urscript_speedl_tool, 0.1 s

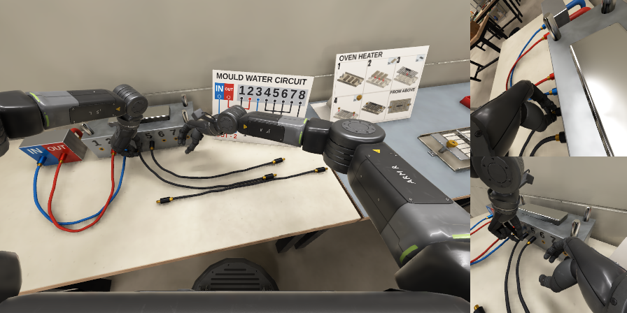R -177 498 433, -55 77 -33, -52 -1 86, 34, tips 14 23 125, 24 71 125, 6 72 125, -10 40 66, -21 39 60. L -366 532 435, 15 98 12, 85 -19 48, 3, tips 15 -33 125, 24 -50 125, 7 -52 127, -10 -42 56, -22 -42 51. Base. Head 0 52. Camera 588, 0 79 61, 100 0 0

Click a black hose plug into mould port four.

speedl(in_tool([0.000, 0.000, 0.000, 0.00, 0.00, 0.00]), a=5) # right
rq_move(166) # right
set_thumb([0.000, 0.000, 0.000]) # right
set_index([0.000, 0.000, 0.000]) # right
set_middle([0.000, 0.000, 0.000]) # right
set_ring([0.000, 0.000, 0.000]) # right
set_little([0.000, 0.000, 0.000]) # right
speedl(in_tool([-0.023, -0.001, -0.004, 0.00, 0.00, 0.00]), a=5) # left
rq_move(255) # left
set_thumb([0.000, 0.000, 0.000]) # left
set_index([0.000, 0.000, 0.000]) # left
set_middle([0.000, 0.000, 0.000]) # left
set_ring([0.000, 0.000, 0.000]) # left
set_little([0.000, 0.000, 0.000]) # left
set_base([0.000, 0.000, 0.00])
set_head([0.00, 0.00])
